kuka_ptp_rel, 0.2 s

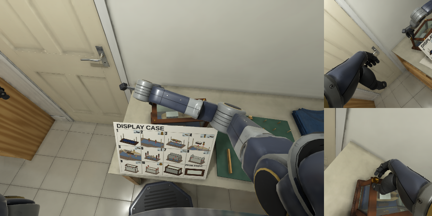R joints 9 51 -74 78 11 -91 84, 546 -28 984, 0 0 -100, 91 -41 0, 25, tips 15 27 124, 24 66 125, 6 67 125, -10 40 66, -22 39 60. L joints 95 67 -45 102 99 -94 -28, 377 413 1259, 18 -11 -98, -85 49 -21, 66, tips 15 -6 125, 21 -87 125, 4 -87 125, -12 -88 122, -27 -89 109. Torso joints 729. Base. Head -9 56. Camera 103 -8 1577, 54 -8 -83, -15 -99 0

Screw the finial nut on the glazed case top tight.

R: PTP_REL {A1 8.07, A2 -0.15, A3 -4.66, A4 5.18, A5 3.60, A6 10.22, A7 -14.06}
R: GRIP(25.1)
L: PTP_REL {A1 0.01, A2 0.05, A3 0.03, A4 0.22, A5 0.03, A6 0.01, A7 0.21}
